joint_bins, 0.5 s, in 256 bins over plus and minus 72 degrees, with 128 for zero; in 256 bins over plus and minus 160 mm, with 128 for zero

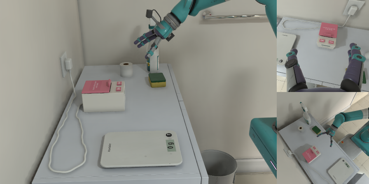R joints 40 21 89 38 54 -8, 534 -223 1016, 74 13 -66, 22 -98 5, 106, tips 0 -70 118, 10 69 119, -10 69 119. Torso joints 450. Camera 549 817 1320, 0 -91 -41, -100 1 -3

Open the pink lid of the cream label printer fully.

113 156 100 99 114 175 255 128 128 128 128 128 128 128 128 128 128
